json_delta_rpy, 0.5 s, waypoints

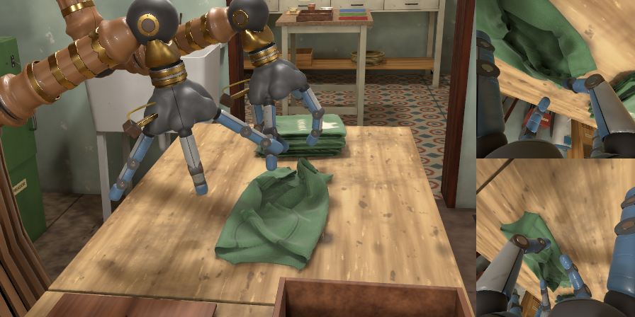R 492 -233 114, 20 5 -98, -20 98 1, 33, tips 0 -27 179, 146 0 157, 0 26 179, -146 0 158. L 675 5 103, 34 -1 -94, -87 38 -31, 42, tips 0 31 179, 142 0 161, 0 -30 179, -146 0 157. Camera 610 -1205 500, -5 94 -34, 100 4 -3

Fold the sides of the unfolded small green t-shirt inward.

{"right": {"position": {"x": 0.2, "y": -0.1, "z": -0.1}, "thumb": {"thumb_x": 0.0, "thumb_y": 0.4, "thumb_z": 0.0}, "index": {"index_x": -0.9, "index_y": 0.0, "index_z": 0.6}, "ring": {"ring_x": 0.6, "ring_y": 0.0, "ring_z": 0.0}}, "left": {"position": {"x": 13.1, "y": -1.7, "z": 14.0}, "rotation": {"roll": 1.9, "pitch": 7.5, "yaw": -8.1}, "grip": 0.23, "thumb": {"thumb_x": 0.0, "thumb_y": 0.8, "thumb_z": 0.0}, "index": {"index_x": 3.7, "index_y": 0.0, "index_z": -2.9}, "middle": {"middle_x": 0.0, "middle_y": -1.7, "middle_z": 0.3}, "ring": {"ring_x": 0.5, "ring_y": 0.0, "ring_z": 0.6}}}
